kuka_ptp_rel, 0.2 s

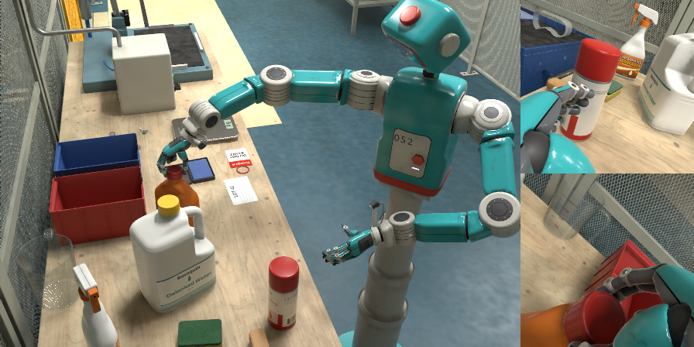R joints 96 72 -107 51 87 -41 37, 387 -488 219, 20 10 -97, 66 -75 6, 35, tips 10 7 82, 15 51 83, 4 53 83, -6 28 37, -14 28 34. L joints 59 30 -101 101 141 28 3, 332 -80 149, 0 -95 -31, -100 -1 1, 63, tips 10 22 72, 14 -84 72, 3 -85 73, -8 -85 70, -19 -80 58. Torso joints 521. Camera 1174 227 988, -69 -41 -60, -51 86 0

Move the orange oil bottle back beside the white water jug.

R: PTP_REL {A1 -0.09, A2 -0.08, A3 0.03, A4 -0.21, A5 0.20, A6 0.03, A7 -0.19}
R: GRIP(46.2)
R: SET_thumb({thumb_x 0.4, thumb_y -9.5, thumb_z -0.9})
R: SET_index({index_x 0.2, index_y 10.0, index_z -0.1})
R: SET_middle({middle_x 0.1, middle_y 9.8, middle_z 0.0})
R: SET_ring({ring_x 0.0, ring_y -0.1, ring_z 1.1})
R: SET_little({little_x -0.1, little_y -0.5, little_z 1.0})
L: PTP_REL {A1 0.05, A2 -0.13, A3 -0.03, A4 -0.12, A5 0.09, A6 0.00, A7 -0.02}
